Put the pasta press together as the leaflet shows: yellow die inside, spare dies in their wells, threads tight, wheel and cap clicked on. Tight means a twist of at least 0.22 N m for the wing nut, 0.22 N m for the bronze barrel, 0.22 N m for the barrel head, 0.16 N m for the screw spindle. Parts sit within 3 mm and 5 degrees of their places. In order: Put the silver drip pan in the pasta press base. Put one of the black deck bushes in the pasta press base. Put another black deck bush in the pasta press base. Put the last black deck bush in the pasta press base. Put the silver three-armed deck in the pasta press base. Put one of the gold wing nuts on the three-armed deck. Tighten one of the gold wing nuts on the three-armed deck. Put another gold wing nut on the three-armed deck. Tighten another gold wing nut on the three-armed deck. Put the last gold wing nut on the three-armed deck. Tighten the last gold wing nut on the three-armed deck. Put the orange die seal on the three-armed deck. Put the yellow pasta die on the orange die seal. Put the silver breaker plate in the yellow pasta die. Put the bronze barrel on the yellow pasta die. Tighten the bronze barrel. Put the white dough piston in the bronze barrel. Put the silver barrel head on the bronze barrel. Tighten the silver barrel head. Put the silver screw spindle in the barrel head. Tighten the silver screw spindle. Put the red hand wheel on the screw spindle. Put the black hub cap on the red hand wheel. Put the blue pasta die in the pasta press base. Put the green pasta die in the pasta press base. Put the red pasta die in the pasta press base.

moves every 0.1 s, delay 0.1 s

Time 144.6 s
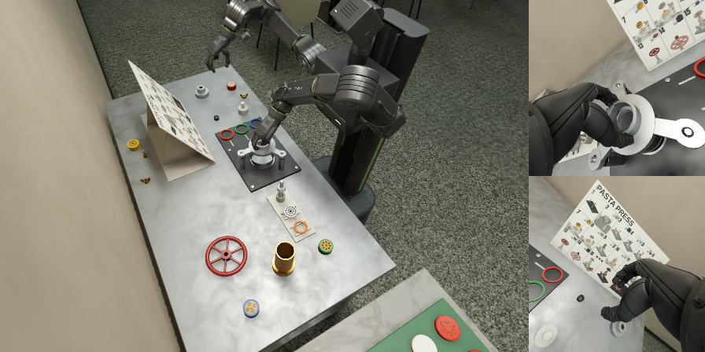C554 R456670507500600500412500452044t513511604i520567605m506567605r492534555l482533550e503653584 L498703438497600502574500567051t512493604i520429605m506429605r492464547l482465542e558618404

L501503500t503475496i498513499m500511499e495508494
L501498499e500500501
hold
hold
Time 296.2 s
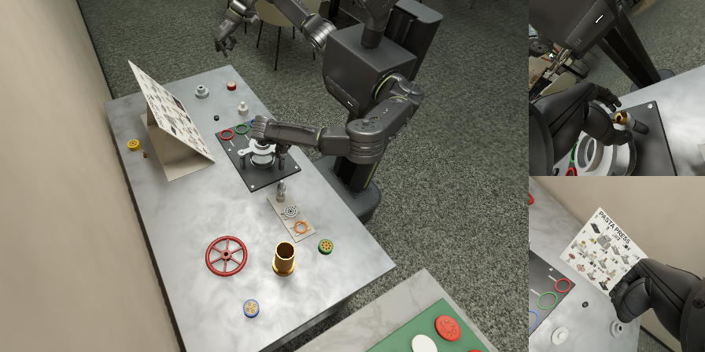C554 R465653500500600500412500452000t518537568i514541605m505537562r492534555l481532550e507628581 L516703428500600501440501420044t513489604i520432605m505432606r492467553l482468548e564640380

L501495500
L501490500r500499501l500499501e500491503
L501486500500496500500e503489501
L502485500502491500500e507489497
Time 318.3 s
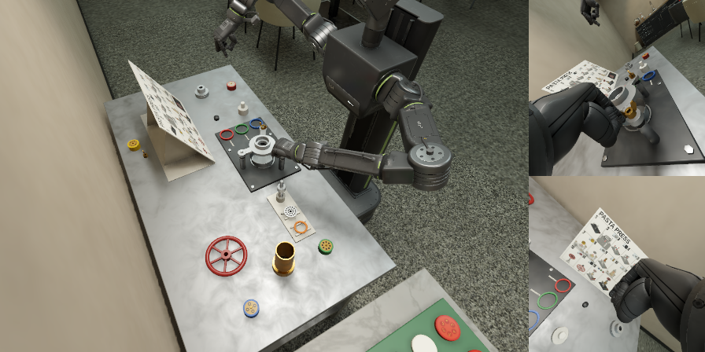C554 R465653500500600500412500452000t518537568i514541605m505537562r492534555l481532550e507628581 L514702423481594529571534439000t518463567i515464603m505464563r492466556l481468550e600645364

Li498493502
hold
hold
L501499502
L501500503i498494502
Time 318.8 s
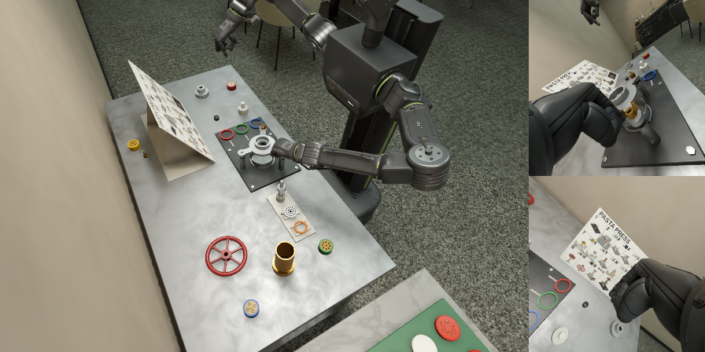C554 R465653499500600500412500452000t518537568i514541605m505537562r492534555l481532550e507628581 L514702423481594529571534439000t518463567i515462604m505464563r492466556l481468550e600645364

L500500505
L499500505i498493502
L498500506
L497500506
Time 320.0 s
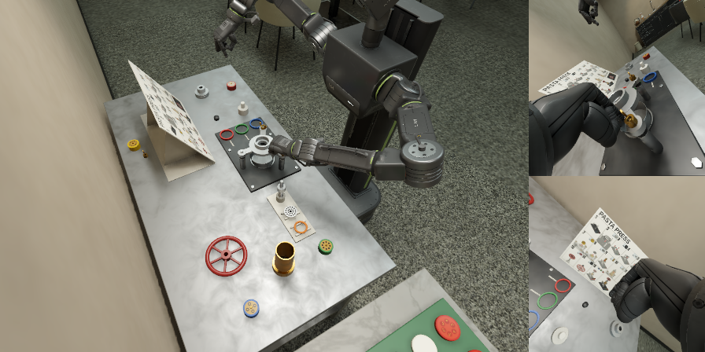C554 R465653499500600500412500452000t518537568i514541605m505537562r492534555l481532550e507628581 L512702427481594529571534439000t518463567i514458605m505464563r492466556l481468550e596643365

L502500507i499498501e495496502
L503500507e496496502
L504500506e497495501
L505500506e498496501
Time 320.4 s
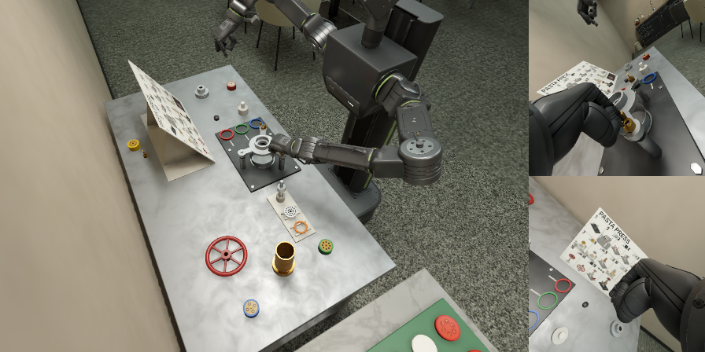C554 R465653499500600500412500452000t518537568i514541605m505537562r492534555l481532550e507628581 L512702429481594529572534439000t518463567i514458605m505464563r492466556l481468550e594641365

L505500505i499498501e499496501
L506500505e499497501
L506499504i500501500e500497501
L506499503i500503499e501497500
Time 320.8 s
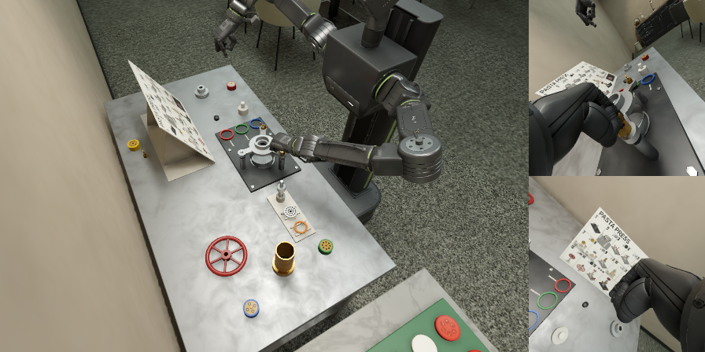C554 R465653500500600500412500452000t518537568i514541605m505537562r492534555l481532550e507628581 L513703430481594529572534439000t518463567i513454606m505464563r492466556l481468550e594640366

L507499502i500504499e502498500
L507499502e503499500
L507499501i501505499e504499500
L507499501i501506498e504499499
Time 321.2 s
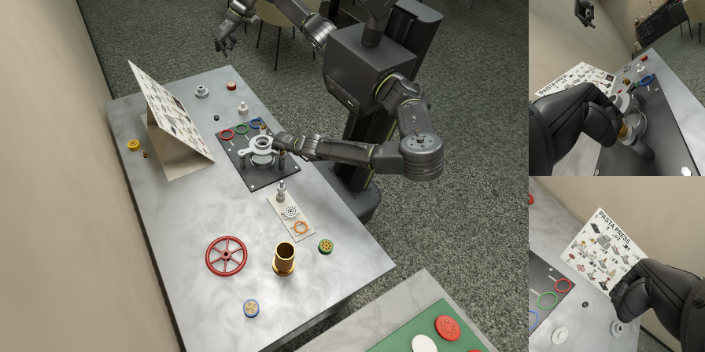C554 R465653500500600500412500452000t518537568i514541605m505537562r492534555l481532550e507628581 L515702431481594529572533439000t518463567i513454606m505464563r492466556l481468550e595638366

L507499499i501507498e504500499
L507500499e505501499
L507500497i501508498e506502498
L507499496i501509497e507503498
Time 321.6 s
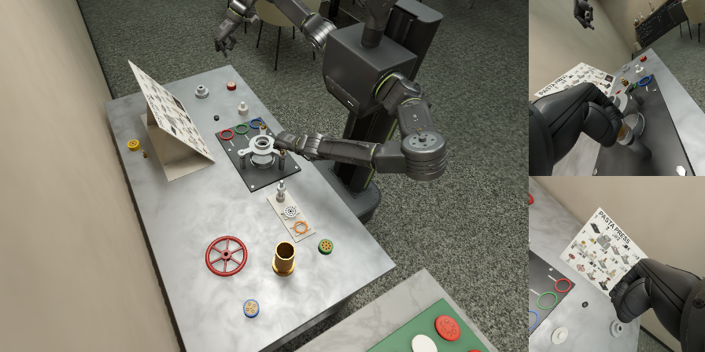C554 R465653500500600500412500452000t518537568i514541605m505537562r492534555l481532550e507628581 L516702431481594529571533439000t518463567i513454606m505464563r492466556l481468550e596638366

L507499495i502510497e508504498
L506500494e509505498
L506500493i502512496e509506498
L505500492i501513496e508506498
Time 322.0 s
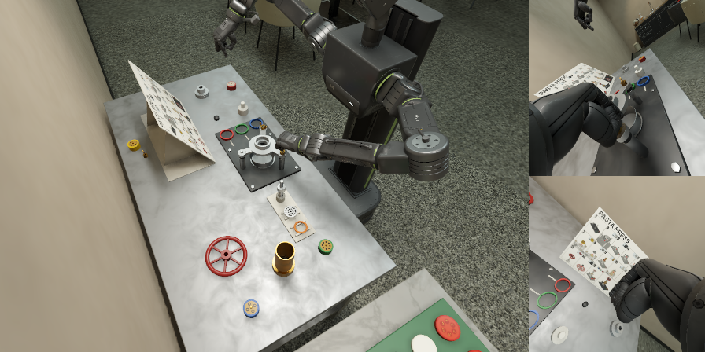C554 R465653500500600500412500452000t518537568i514541605m505537562r492534555l481532550e507628581 L518702431481594529571533438000t518463567i514454606m505464563r492466556l481468550e598638365

L503500491i501513495e508506497
L499500499i502512495
Li501505498
Li500502499
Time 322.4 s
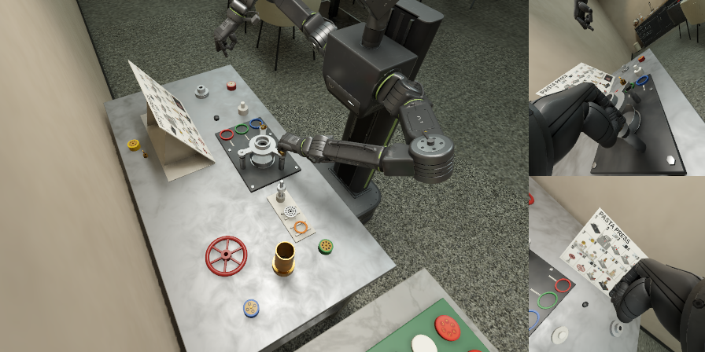C554 R465652500500600500412500452000t518537568i514541605m505537562r492534555l481532550e506628581 L519703430481594529571533438000t518464568i516466602m505464563r492466556l481468550e600639365

hold
L499499502i500499500
Li500499501
Li499498501
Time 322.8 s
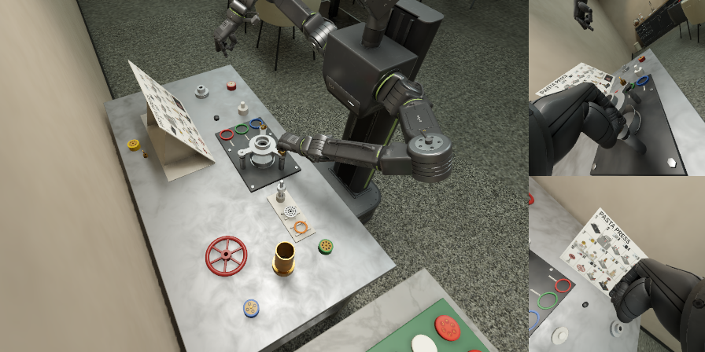C554 R465653499500600500412500452000t518537568i514541605m505537562r492534555l481532550e507628581 L519703431481594529572533439000t518465568i516467602m505464563r492466556l481468550e598638365

Li499497501
hold
L500498499i499496502
L502496498i499495502
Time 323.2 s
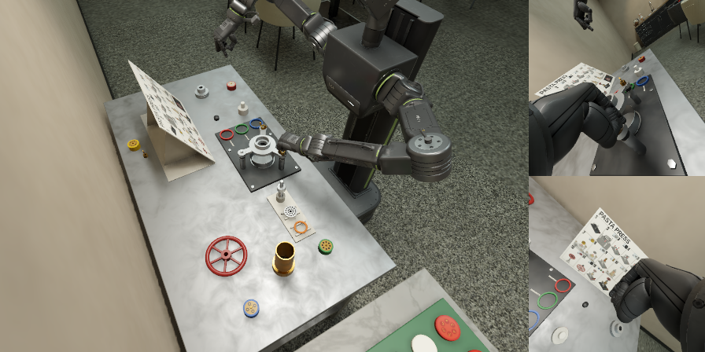C554 R465653500500600500412500452000t518537568i514541605m505537562r492534555l481532550e507628581 L519702431481594529571533439000t518464568i516466602m505464563r492466556l481468550e598638365

L503491498
L503486498i498494502
L501483497500502500500i499496501
L497483494500506500500
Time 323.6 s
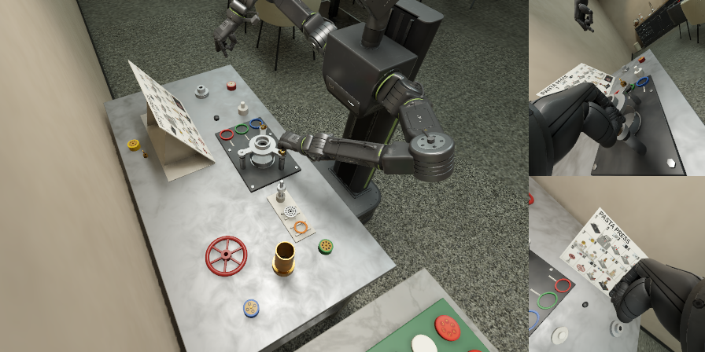C554 R465653500500600500412500452000t518537568i514541605m505537562r492534555l481532550e507628581 L520701430481594529571533439000t518464568i515464603m505464563r492466556l481468550e600638365

L493486490500512500500
L490491488500518500500
L489495487501520501500i500499500
L489497488501520501500
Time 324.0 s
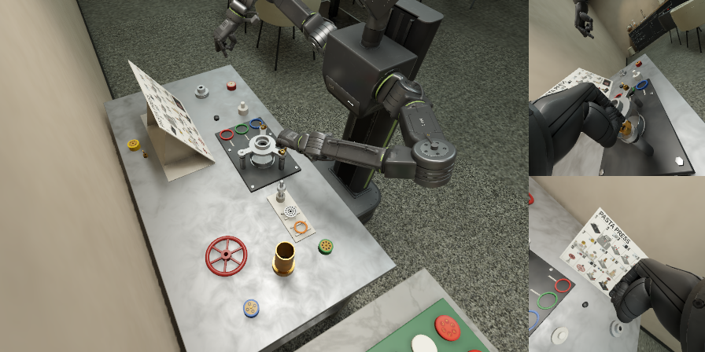C554 R465653500500600500412500452000t518537568i514541605m505537562r492534555l481532550e507628581 L518696428485594530565533431000t518464568i515463604m505464563r492466556l481468550e601643364

L490498490501517501500
L492499492501514500500i500499500
L495499494501509500500
L498499497500505500500
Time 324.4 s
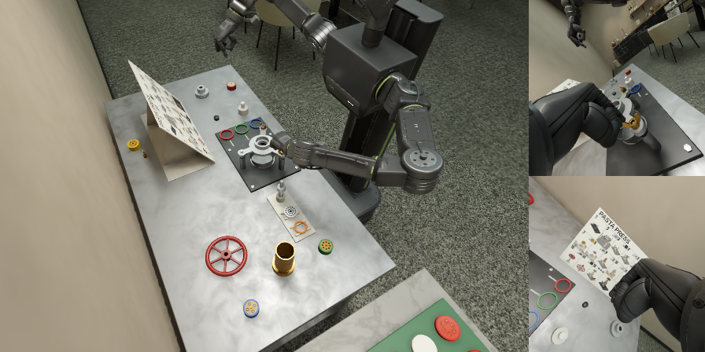C554 R465653500500600500412500452000t518537568i514541605m505537562r492534555l481532550e507628581 L514696424491594534549534419000t518464568i515463603m505464563r492466556l481468550e595650364

Li500499500
hold
L501500500
hold
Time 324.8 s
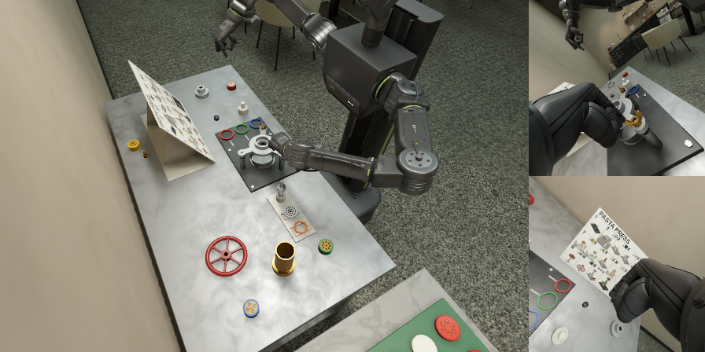C554 R465653500500600500412500452000t518537568i514541605m505537562r492534555l481532550e507628581 L514696424492594534546534418000t518464568i515463603m505464563r492466556l481468550e595650364

hold
L501501500
L501502500
L500505501
L500507501
L500509501e496502501
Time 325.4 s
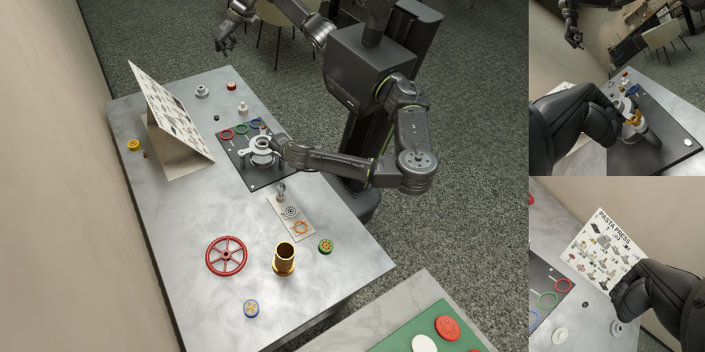C554 R465653500500600500412500452000t518537568i514541605m505537562r492534555l481532550e507628581 L514697424492594534546534418000t518464568i515463603m505464563r492466556l481468550e594651364

L501510501e496502501
L501510501
L500509502
L499508503
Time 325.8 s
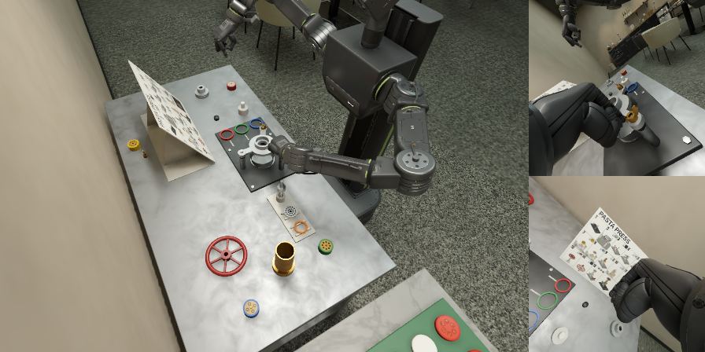C554 R465653500500600500412500452000t518537568i514541605m505537562r492534555l481532550e507628581 L514700424492594534546534418000t518464568i515463603m505464563r492466556l481468550e594652364

L498506504
L498504504
hold
L499501503i499496501
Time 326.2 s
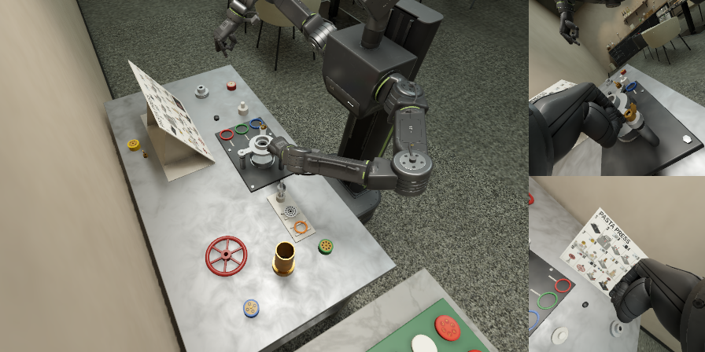C554 R465653499500600500412500452000t518537568i514541605m505537562r492534555l481532550e507628581 L513702425492594534546534418000t518464568i516465603m505464563r492466556l481468550e592652364

Li499495502
Li499494502
hold
Li499494502
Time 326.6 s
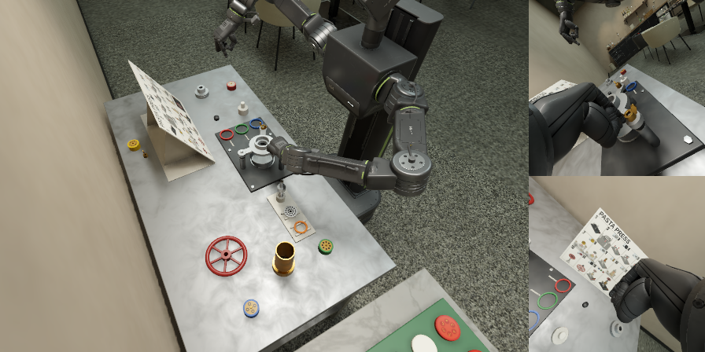C554 R465653499500600500412500452000t518537568i514541605m505537562r492534555l481532550e507628581 L513702425492594534546534418000t518464568i515465603m505464563r492466556l481468550e592653365

Li498493502
hold
L500499502i498492503
L499499503
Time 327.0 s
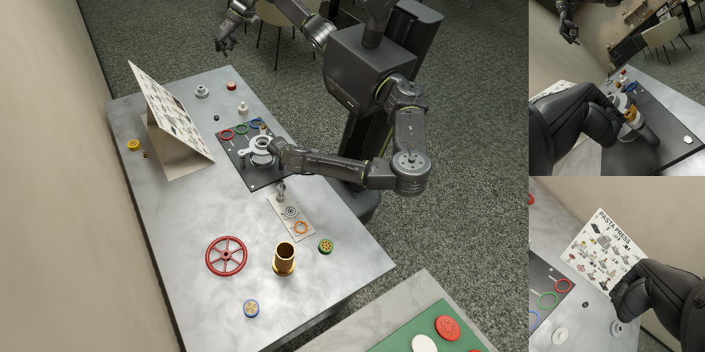C554 R465653499500600500412500452000t518537568i514541605m505537562r492534555l481532550e507628581 L513702425492594534546534418000t518464568i515464603m505464563r492466556l481468550e592653365

Li498491503
Li498491503
Li498490503
Li498490502
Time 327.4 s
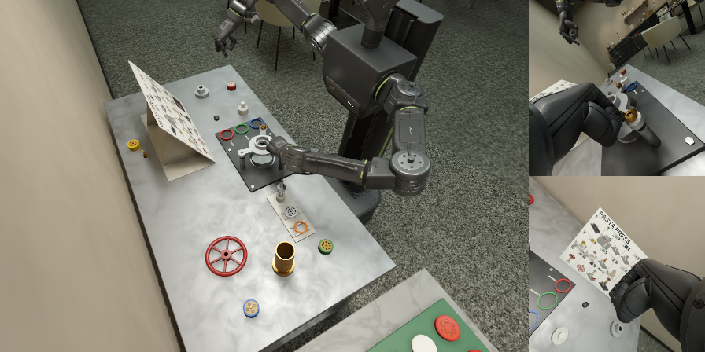C554 R465653499500600500412500452000t518537568i514541605m505537562r492534555l481532550e507628581 L512702426492594534546534418000t518463567i514460604m505464563r492466556l481468550e591653365

hold
hold
hold
L502499501i499495501
L502499502
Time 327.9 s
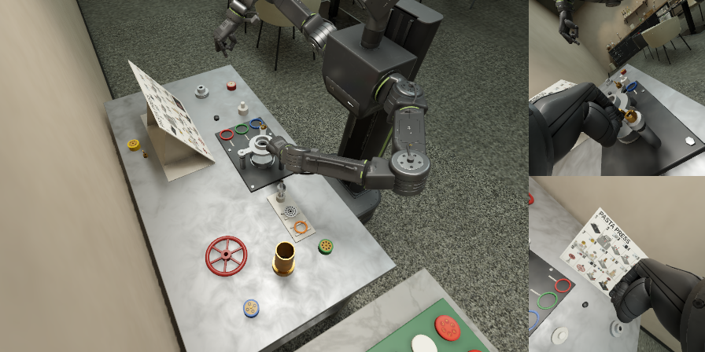C554 R465653500500600500412500452000t518537568i514541605m505537562r492534555l481532550e507628581 L512702426492594534546534418000t518463567i514457605m505464563r492466556l481468550e591653365

Li499496501
hold
Li499498500
hold
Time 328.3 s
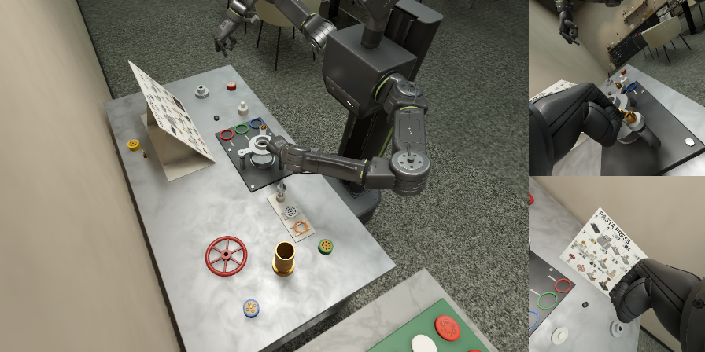C554 R465653500500600500412500452000t518537568i514541605m505537562r492534555l481532550e507628581 L512702426492594534546534418000t518463567i514456606m505464563r492466556l481468550e592653365

Li500499500
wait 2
L501500501i499498500
L501500502
hold
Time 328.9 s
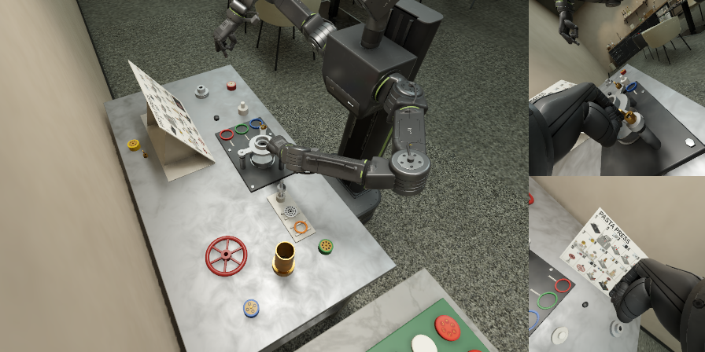C554 R465653500500600500412500452000t518537568i514541605m505537562r492534555l481532550e507628581 L512702426492594534546534418000t518463567i514458605m505464563r492466556l481468550e591653365

hold
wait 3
L502500502
L502500503
Li499497500
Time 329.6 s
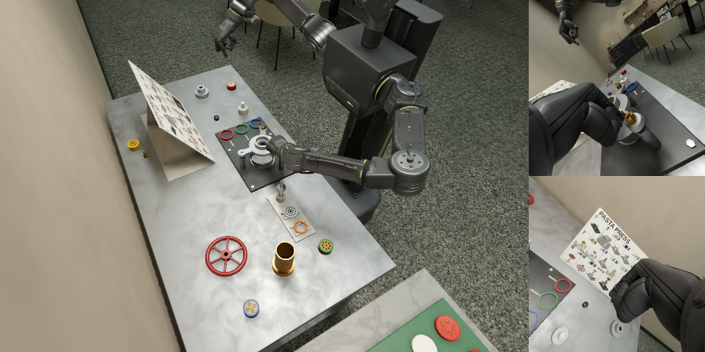C554 R465653500500600500412500452000t518537568i514541605m505537562r492534555l481532550e507628581 L512702427492594534546534418000t518463567i514459605m505464563r492466556l481468550e591653365

hold
hold
Li499496501
hold
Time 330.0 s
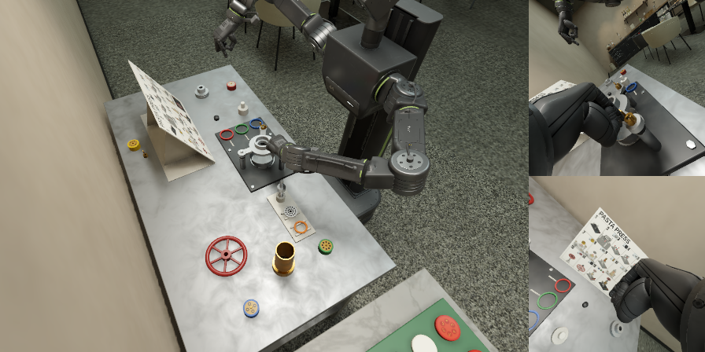C554 R465653500500600500412500452000t518537568i514541605m505537562r492534555l481532550e507628581 L512702427492594534546534418000t518463567i514460605m505464563r492466556l481468550e591652365

Li499495501
hold
Li499495501
hold
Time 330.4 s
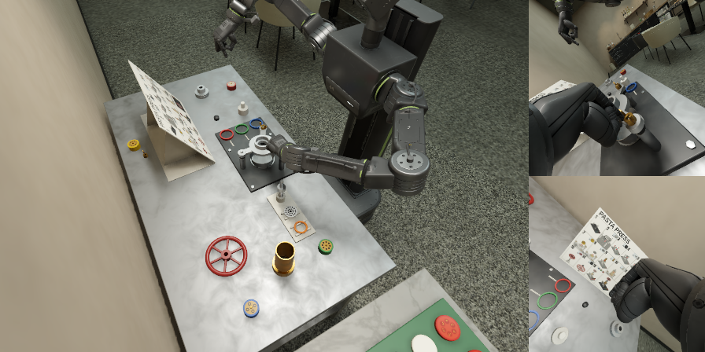C554 R465653499500600500412500452000t518537568i514541605m505537562r492534555l481532550e507628581 L512702427492594534546534418000t518463567i514459605m505464563r492466556l481468550e591652365

Li499494501
hold
L501500502
Li499494501
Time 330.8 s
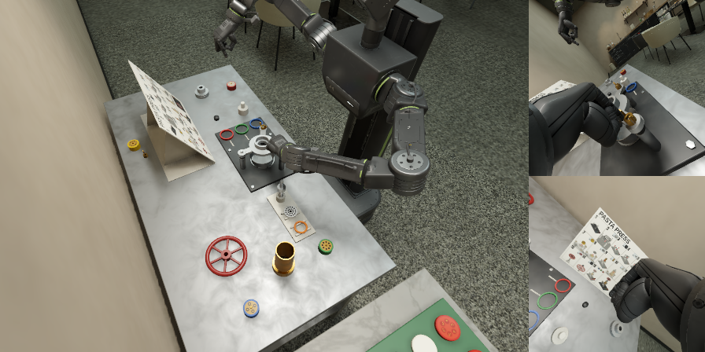C554 R465653499500600500412500452000t518537568i514541605m505537562r492534555l481532550e507628581 L512702427492594534546534418000t518463567i514459605m505464563r492466556l481468550e591653365

L501500503
hold
Li499494501
Li499493501
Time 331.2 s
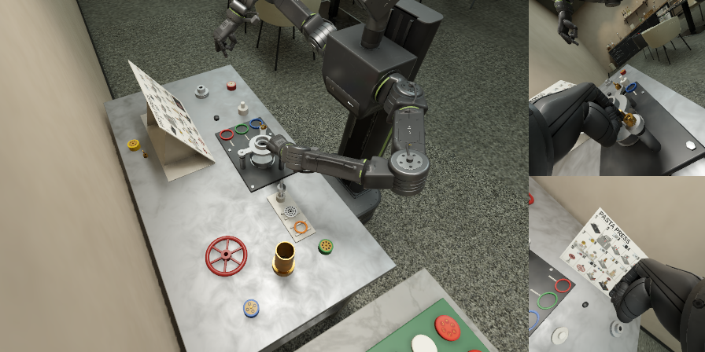C554 R465653499500600500412500452000t518537568i514541605m505537562r492534555l481532550e507628581 L512702427492594534546534418000t518463567i514459605m505464563r492466556l481468550e591653365

hold
hold
hold
L501499502
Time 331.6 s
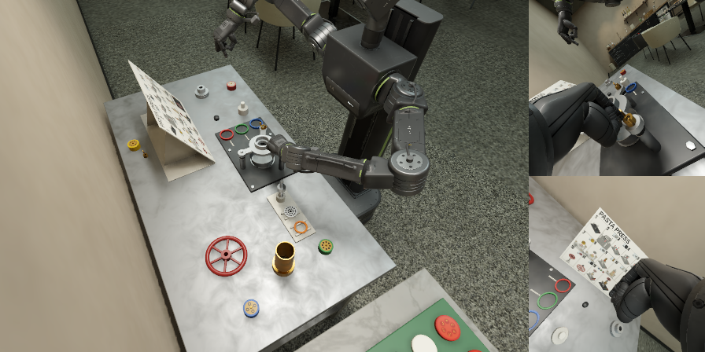C554 R465653499500600500412500452000t518537568i514541605m505537562r492534555l481532550e507628581 L512702428492594534546534418000t518463567i514458605m505464563r492466556l481468550e591653365

L501498504
L502498506
L503498506
L503498506i499493501
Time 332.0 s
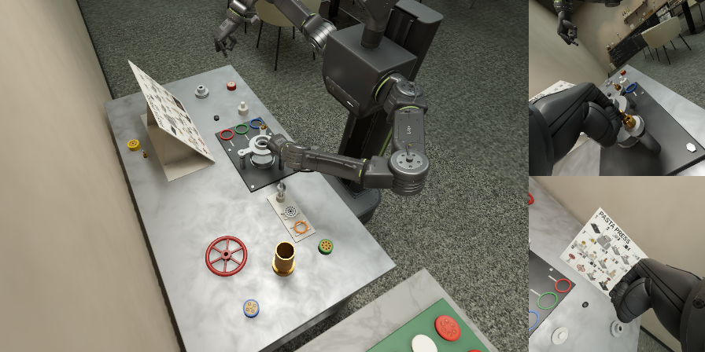C554 R465653499500600500412500452000t518537568i514541605m505537562r492534555l481532550e507628581 L512702428492594534546534418000t518463567i514458605m505464563r492466556l481468550e591652365

L503498505
L504499505
L504500505
L505500504
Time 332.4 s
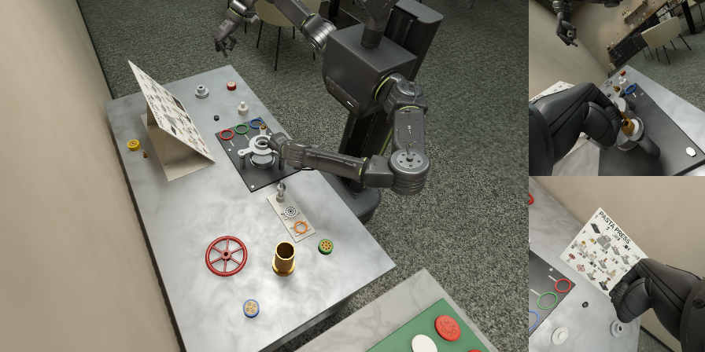C554 R465653500500600500412500452000t518537568i514541605m505537562r492534555l481532550e507628581 L513702430492594534546534418000t518463567i514456606m505464563r492466556l481468550e591652365

L505499503i499496500
L506499503
L506499502i499497500
L506499502
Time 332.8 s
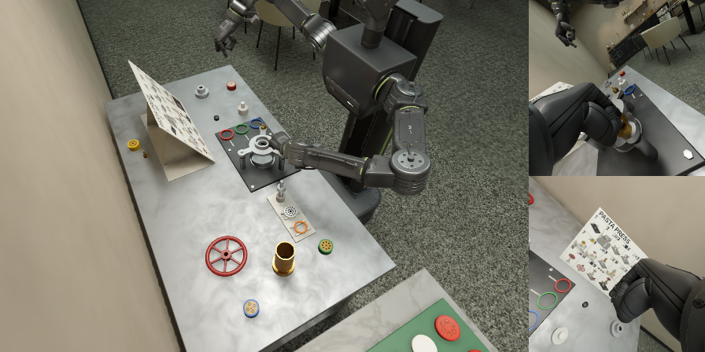C554 R465653500500600500412500452000t518537568i514541605m505537562r492534555l481532550e507628581 L514702431492594534546534418000t518463567i514456606m505464563r492466556l481468550e591652365

L506499501i499498500
L507500500
L507500500
L507500499i500499500
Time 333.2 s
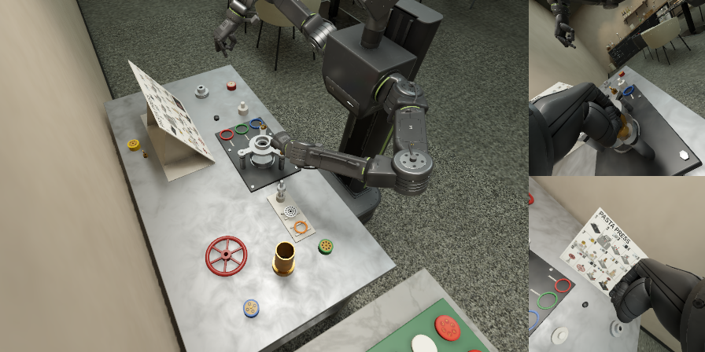C554 R465653500500600500412500452000t518537568i514541605m505537562r492534555l481532550e507628581 L516702431492594534547534418000t518463567i514456606m505464563r492466556l481468550e593652364

L506499499
L506499498
L505499498i500499500
L505500497e502498500
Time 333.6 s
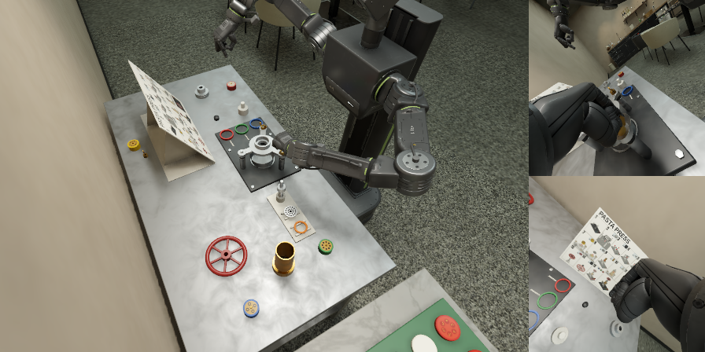C554 R465653500500600500412500452000t518537568i514541605m505537562r492534555l481532550e507628581 L518702430492594534546534418000t518463567i514456606m505464563r492466556l481468550e595652364

L505500497
L505500496i500500499
L505500496
L504500496
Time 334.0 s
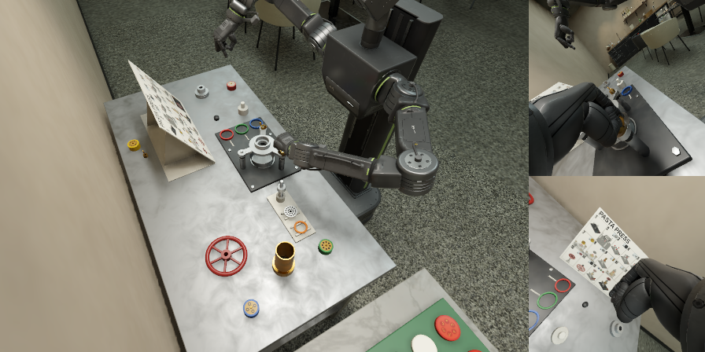C554 R465653500500600500412500452000t518537568i514541605m505537562r492534555l481532550e507628581 L518702429492594534546534418000t518463567i514456606m505464563r492466556l481468550e595651364

L503499496
L502499495
L502499495i500501499
L502499494
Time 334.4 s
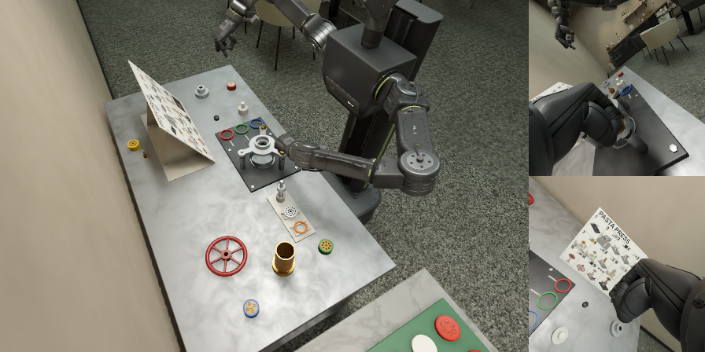C554 R465653500500600500412500452000t518537568i514541605m505537562r492534555l481532550e507628581 L519702428492594534546534418000t518463567i514457605m505464563r492466556l481468550e597652364

L501499494
L501499494
L500499494
L499500494
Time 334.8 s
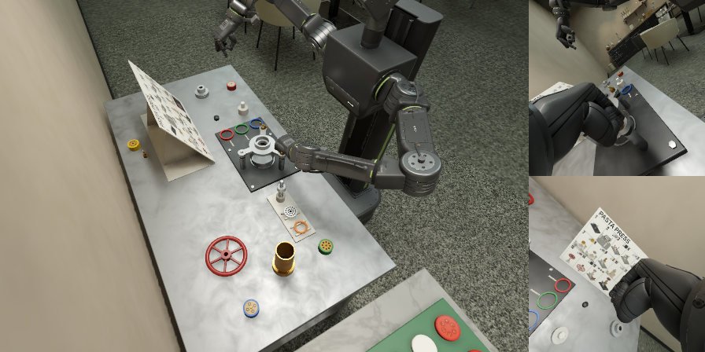C554 R465653500500600500412500452000t518537568i514541605m505537562r492534555l481532550e507628581 L519702427492594534546534418000t518463567i514458605m505464563r492466556l481468550e597652364

L498500494
hold
hold
L500500499500500500500i499499500
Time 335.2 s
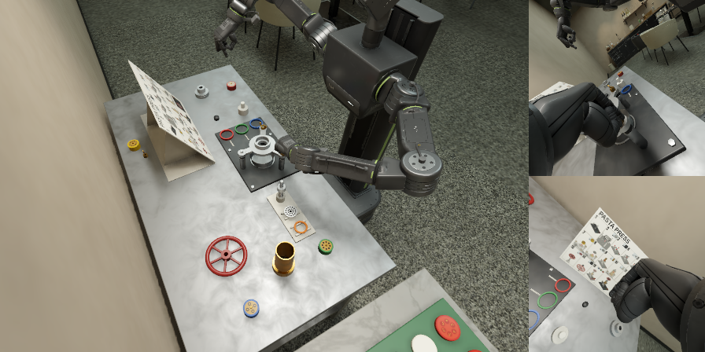C554 R465652500500600500412500452000t518537568i514541605m505537562r492534555l481532550e507628581 L519702426492594534546534418000t518463567i514458605m505464563r492466556l481468550e598652364

L500500500
hold
hold
hold
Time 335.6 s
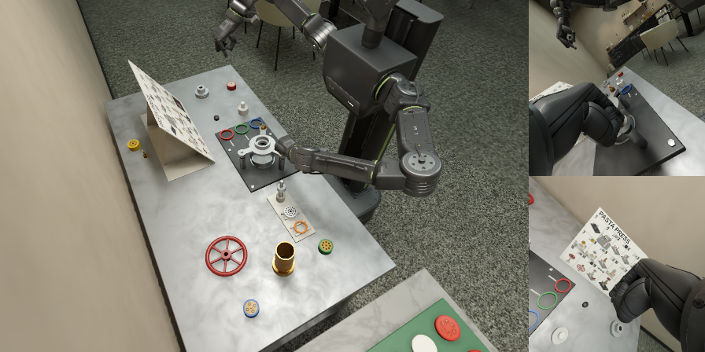C554 R465653500500600500412500452000t518537568i514541605m505537562r492534555l481532550e507628581 L519702426493594534546534418000t518463567i514458605m505464563r492466556l481468550e597652363

Li499498500
hold
L499500499
L499499498i499497500
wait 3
Li499497500
Li499497500
Li499496500
hold
hold
L498500497
L497500497
hold
hold
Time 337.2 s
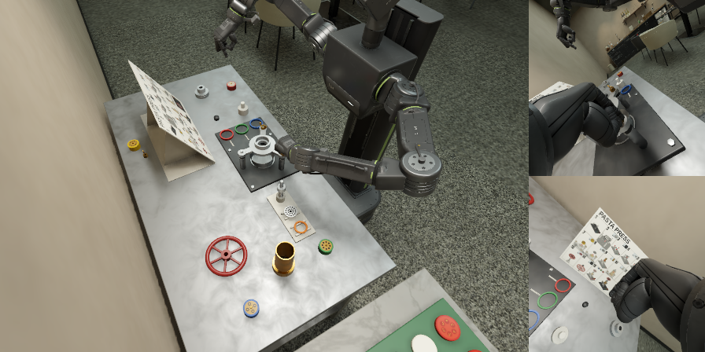C554 R465652500500600500412500452000t518537568i514541605m505537562r492534555l481532550e507628581 L519702426493594534546534418000t518463567i514458605m505464563r492466556l481468550e597653364

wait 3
L497500497
L497500496
Li498496500
hold
